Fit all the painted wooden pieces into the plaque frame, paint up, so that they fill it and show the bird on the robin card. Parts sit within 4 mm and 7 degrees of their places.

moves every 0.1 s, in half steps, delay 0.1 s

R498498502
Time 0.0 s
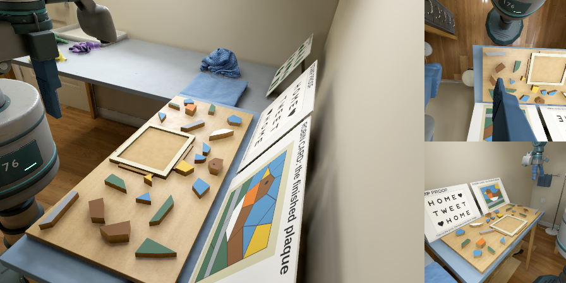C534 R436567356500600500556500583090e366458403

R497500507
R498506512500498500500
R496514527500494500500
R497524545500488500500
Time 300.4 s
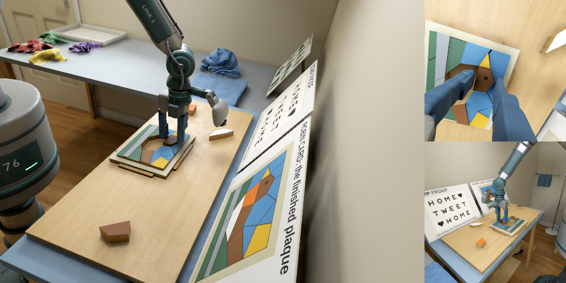C534 R485628428500600500594500467040e424489422

R496478501
R498486498
R498492498
hold
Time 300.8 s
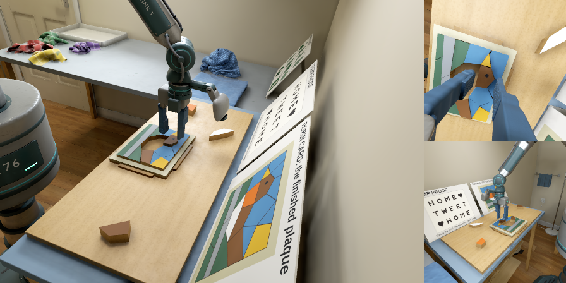C534 R485624428500600500594500467040e422488422

hold
hold
R502494502500502500500
R511492506500508500494
R529488516500518500500
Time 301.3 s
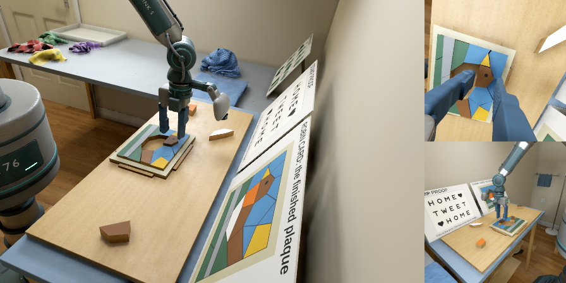C534 R486624429500600500593500464040e422488422

R546488523500526500500
R562492533500532500505
R566498539500536498500
R568498536500536498500
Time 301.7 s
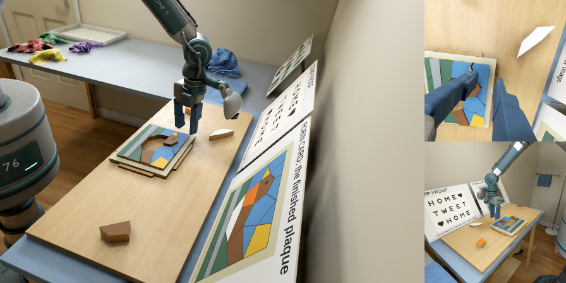C534 R498623436499600500583500444035e428495426

R569496530500536498500
R569498530502536498500
R566504533502536498500
R560510533500534500500
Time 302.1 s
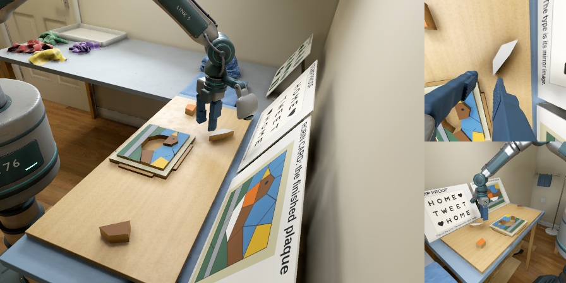C534 R513623442500600500565500424035e435506429

R553516530500530500500
R537516521500522498500
R520514509500512498500
R505508503
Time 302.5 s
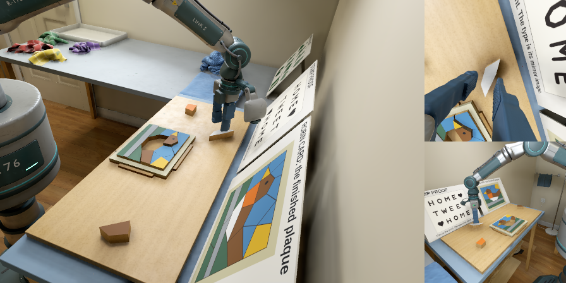C534 R522627447499600500552500415035e440516431

R500506500
R498502500502500498500
R498500498
hold
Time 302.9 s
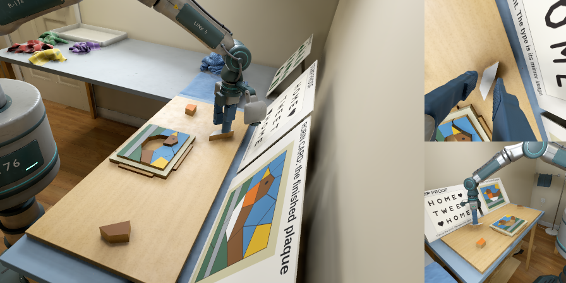C534 R522628447500600500552500414035e440517431

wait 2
R498498500
R496502503
R496504503
R498506500
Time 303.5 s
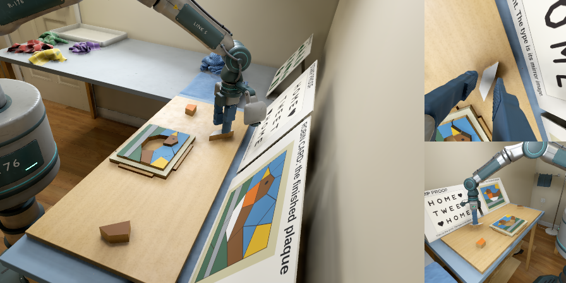C534 R522629447500600500552500414035e440517432

R498508500
R498508500
R498508500
R498508500
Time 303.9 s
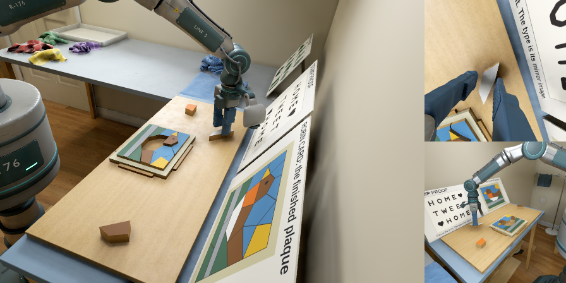C534 R523631447500600500552500414035e441519432

R496510499
R496508499
R496506499
R496504499
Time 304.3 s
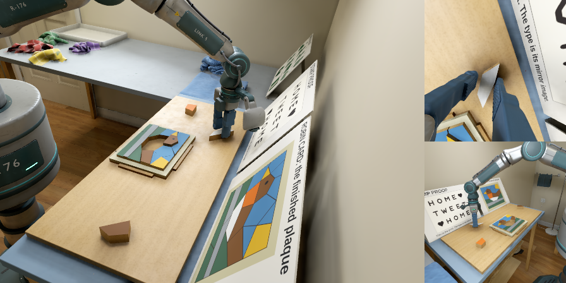C534 R523634447500600500552500414035e442520432

R496502499
hold
hold
R496496501500500500488
hold
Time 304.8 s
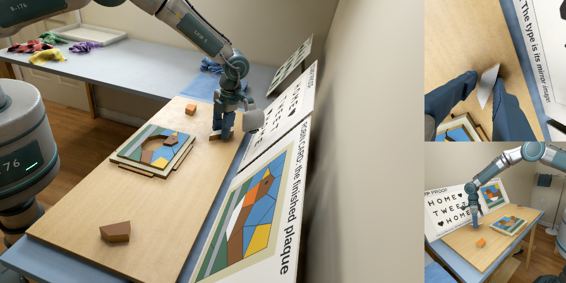C534 R522634447500600500552500414035e442521432

hold
hold
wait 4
R498492498
R499484496
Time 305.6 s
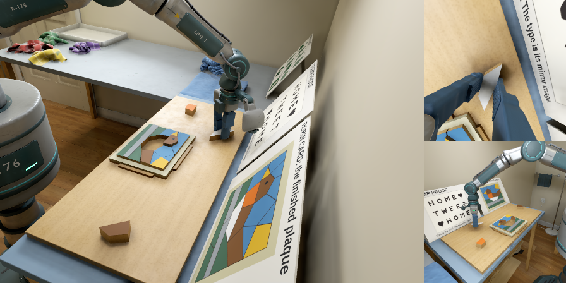C534 R522634447500600500552500414025e442520432

R500474498
R498466500
R492462501500498500500
R486462498500496500500
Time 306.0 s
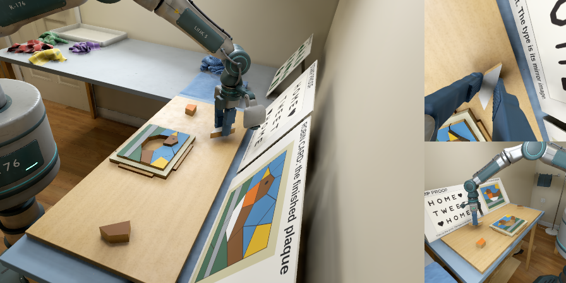C534 R523629447500600500552500414025e440517432

R470468490500492500500
R451476483500486500500
R434484478500480500500
R423488473500476500500
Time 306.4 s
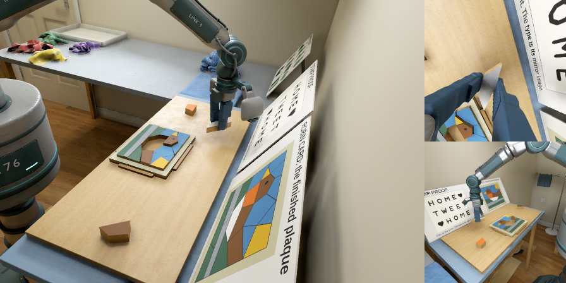C534 R516624445500600500558500419025e435506430

R417494470500474500500
R415498470500474502500
R413502471500474502500
R411502471498474500500
